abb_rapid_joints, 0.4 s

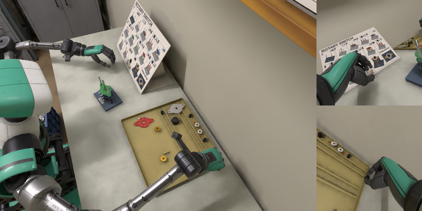R joints 131 62 -90 69 85 -62 10, 732 -437 62, 12 -1 -99, 99 -2 12, 1, tips 15 35 125, 16 58 126, 7 44 65, -10 42 58, -22 41 52. L joints 112 97 -78 134 75 -20 34, 569 224 78, 50 -43 -75, -75 22 -63, 20, tips 15 -30 124, 21 -64 125, 4 -65 125, -12 -65 122, -27 -67 109. Torso joints 50. Base. Camera 432 -577 806, 27 51 -82, 89 -45 2
T_ROB_R: MoveAbsJ [130.8,61.6,-89.9,69.4,84.9,-62.2,9.7], vmax, fine, tool0;
T_ROB_R: g_MoveTo 1.3;
T_ROB_R: Set_thumb [14.9,35.0,124.6];
T_ROB_R: Set_index [15.7,58.4,125.9];
T_ROB_R: Set_middle [6.7,44.3,64.8];
T_ROB_R: Set_ring [-10.4,41.6,57.5];
T_ROB_R: Set_little [-21.5,41.1,51.9];
T_ROB_L: MoveAbsJ [112.3,97.5,-78.0,133.7,75.2,-20.4,34.4], vmax, fine, tool0;
T_ROB_L: g_MoveTo 19.7;
T_ROB_L: Set_thumb [14.8,-29.5,124.3];
T_ROB_L: Set_index [21.0,-63.9,125.2];
T_ROB_L: Set_middle [4.1,-64.6,124.9];
T_ROB_L: Set_ring [-12.4,-65.0,121.7];
T_ROB_L: Set_little [-27.4,-67.1,109.3];
Set_torso [49.7];
Set_base [0.0,0.0,0.0];

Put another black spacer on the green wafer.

T_ROB_R: MoveAbsJ [134.0,62.1,-87.8,76.6,85.4,-67.4,12.0], vmax, fine, tool0;
T_ROB_R: g_MoveTo 0.3;
T_ROB_R: Set_thumb [16.0,43.5,122.0];
T_ROB_R: Set_index [17.7,49.6,122.9];
T_ROB_R: Set_middle [6.6,44.1,64.8];
T_ROB_R: Set_ring [-10.6,41.7,57.4];
T_ROB_R: Set_little [-21.1,41.1,51.8];
T_ROB_L: MoveAbsJ [112.2,97.4,-78.2,133.7,75.0,-20.3,34.4], vmax, fine, tool0;
T_ROB_L: g_MoveTo 20.0;
T_ROB_L: Set_thumb [14.8,-29.3,124.3];
T_ROB_L: Set_index [21.0,-64.0,125.3];
T_ROB_L: Set_middle [4.1,-64.1,124.9];
T_ROB_L: Set_ring [-12.5,-65.2,121.7];
Set_base [0.1,0.0,0.0];
